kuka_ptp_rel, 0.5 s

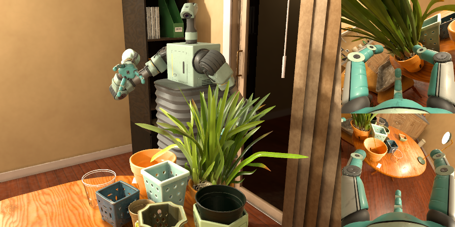R joints 53 19 -40 140 79 -98 148, 428 58 1133, 46 80 -37, 87 -50 1, 142, tips 0 -82 147, 71 41 147, -71 41 147. L joints -38 3 48 130 16 -15 111, 244 567 940, 80 61 0, 61 -80 0, 73, tips 0 45 147, 39 -22 147, -39 -22 147. Torso joints 380. Camera 936 1421 1398, -46 -84 -28, -87 49 -3

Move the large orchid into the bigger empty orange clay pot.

R: PTP_REL {A1 -0.01, A2 -0.02, A3 0.00, A4 -0.05, A5 -0.01, A6 0.02, A7 -0.04}
L: PTP_REL {A1 3.17, A2 2.42, A3 -0.33, A4 -3.22, A5 -0.54, A6 1.60, A7 -0.78}
L: GRIP(49.3)
L: SET_thumb({thumb_x 0.0, thumb_y -12.5, thumb_z 0.2})
L: SET_index({index_x -12.0, index_y 6.6, index_z 0.0})
L: SET_middle({middle_x 11.3, middle_y 6.1, middle_z 0.0})
